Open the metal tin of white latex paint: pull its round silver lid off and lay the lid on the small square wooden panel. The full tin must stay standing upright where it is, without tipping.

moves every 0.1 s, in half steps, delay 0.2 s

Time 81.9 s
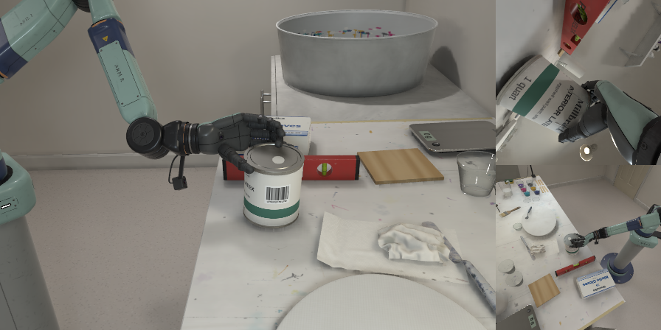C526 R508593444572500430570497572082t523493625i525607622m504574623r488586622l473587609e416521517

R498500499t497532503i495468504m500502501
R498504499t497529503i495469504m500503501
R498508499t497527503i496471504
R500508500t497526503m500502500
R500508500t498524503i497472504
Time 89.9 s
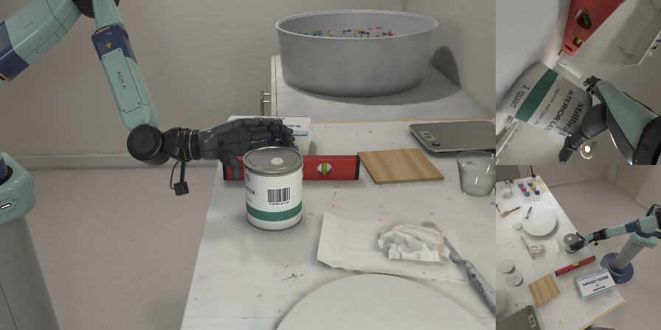C526 R508596444572500430570494572096t515470613i522628608m503622615r488621612l472617592e418524517

Rt499500499r500503498l499503497
hold
hold
Rt501500500
hold
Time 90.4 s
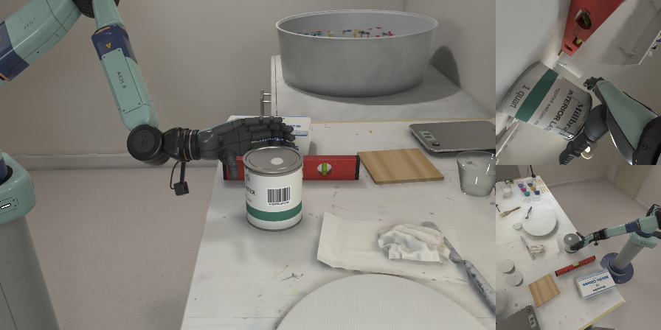C526 R508596444572500430570494572096t514469612i521624612m504624613r488625609l471620589e418524517

hold
hold
hold
hold
hold
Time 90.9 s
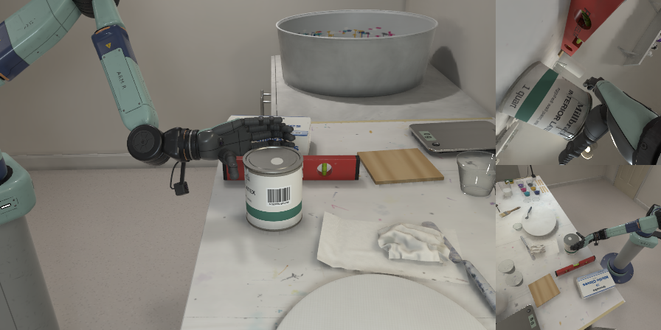C526 R508596444572500430570494572096t515469612i521624612m504624613r488625609l471621589e418524517

hold
hold
hold
hold
hold
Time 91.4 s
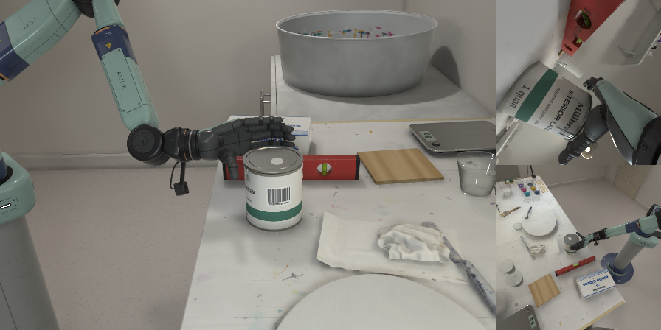C526 R508596444572500430570494572096t515469612i521624612m504624613r488625609l471621589e418524517

hold
hold
hold
hold
hold
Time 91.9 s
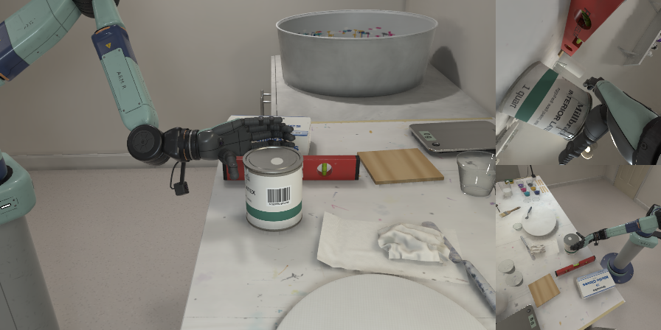C526 R508596444572500430570494572096t515469612i521624612m504624613r488625609l471621589e418524517

hold
hold
hold
hold
hold
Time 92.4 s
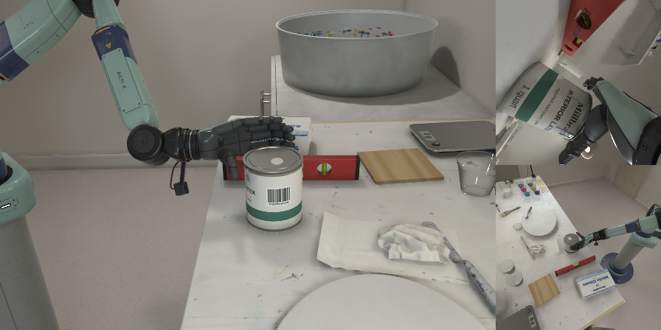C526 R508596444572500430570494572096t515469612i521624612m504624613r488625609l471621589e418524517

hold
hold
hold
hold
hold
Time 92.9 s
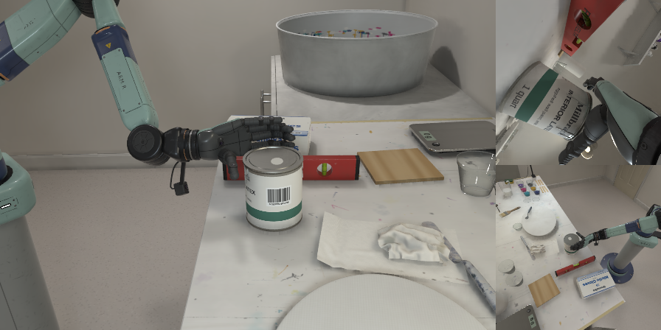C526 R508596444572500430570494572096t515469612i521624612m504624613r488625609l471621589e418524517

hold
hold
hold
hold
hold
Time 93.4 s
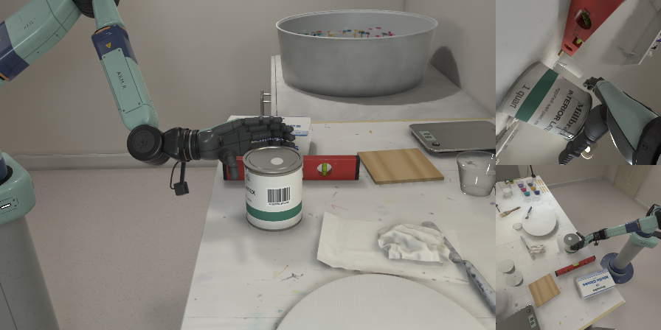C526 R508596444572500430570494572096t515469612i521624612m504624613r488625609l471621589e418524517

hold
hold
hold
hold
hold
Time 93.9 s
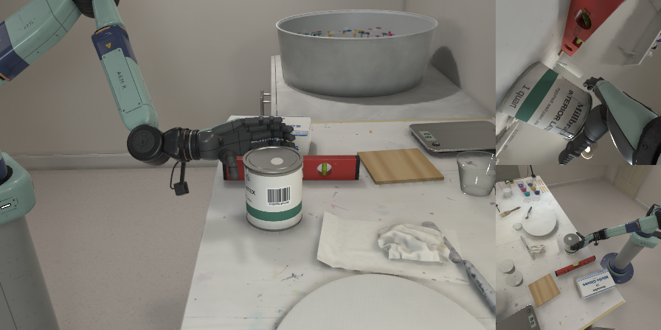C526 R508596444572500430570494572096t515469612i521624612m504624613r488625609l471621589e418524517

hold
hold
hold
hold
hold
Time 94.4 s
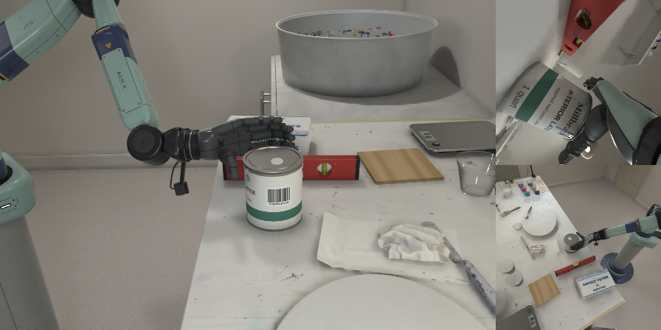C526 R508596444572500430570494572096t515469612i521624612m504624613r488625609l471621589e418524517

hold
hold
hold
hold
hold
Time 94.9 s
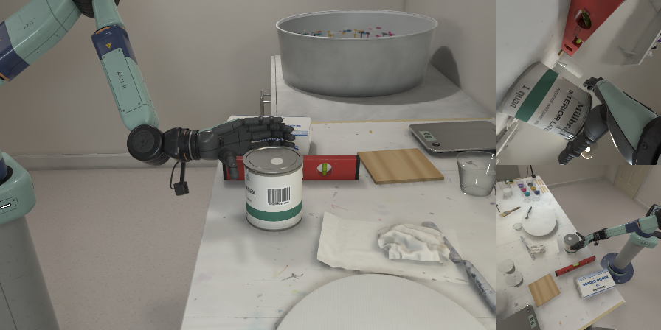C526 R508596444572500430570494572096t515469612i521624612m504624613r488625609l471621589e418524517

hold
hold
hold
hold
hold
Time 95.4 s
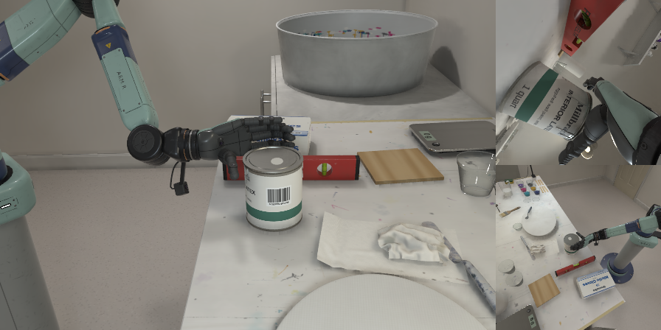C526 R508596444572500430570494572096t515469612i521624612m504624613r488625609l471621589e418524517

hold
hold
hold
hold
hold
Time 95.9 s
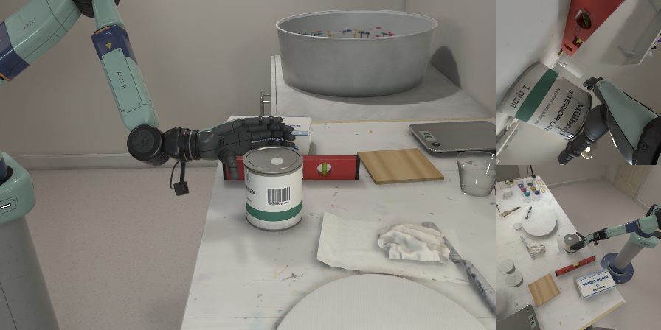C526 R508596444572500430570494572096t515469612i521624612m504624613r488625609l471621589e418524517

R502496501523504500500t500497498i500505496m500505496r500504496l499504496
R502490501544508498500t500495496i500506495m500506495r500506495l499505495
R503484500560512500500
R504484501563512500500t500497496l499502497
R504482498564514501500i500501499m500501499
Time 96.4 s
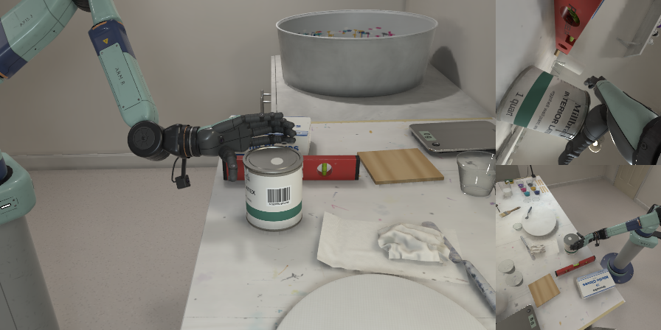C526 R508595444568518429573476564096t515465609i521629608m504630609r488631605l470624584e415518513

R506484499564514501500
R504484495564514501500
R504486495563514500500
R504486495563514500500
R505488496563516500500l500500501
